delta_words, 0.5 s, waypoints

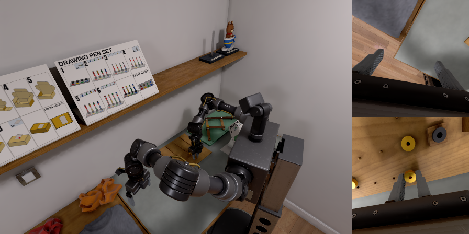R 106 1163 1052, 0 100 0, 78 0 63, 23. L -197 840 545, 0 100 0, 49 0 87, 110. Base. Camera 1201, -2 59 80, 100 4 0

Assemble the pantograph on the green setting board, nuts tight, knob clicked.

R right 10 up 50 away 12 ccw 1 close 23 L right 0 tipaway 0 B500500500
